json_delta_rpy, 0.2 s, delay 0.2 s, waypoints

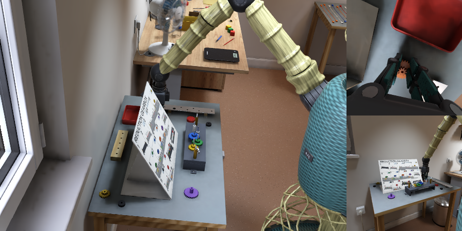R 684 -522 30, 0 1 -100, -18 -98 -1, 22. Camera 1021 1069 1123, -21 -81 -55, -98 21 7

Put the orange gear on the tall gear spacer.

{"arm": {"position": {"x": -6.3, "y": 4.3, "z": 29.4}, "rotation": {"roll": -0.1, "pitch": -0.1, "yaw": -0.1}, "grip": 0.15}}
